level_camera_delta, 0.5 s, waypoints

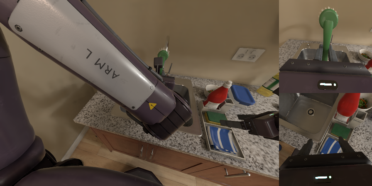R 372 339 185, -15 82 55, 96 0 27, 81. L 91 235 359, 25 20 95, 97 0 -26, 16. Base. Head 15 45. Camera 506, 0 71 71, 100 0 0

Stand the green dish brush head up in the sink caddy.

R498500501500500500500 L515495492506500498493 B500500500
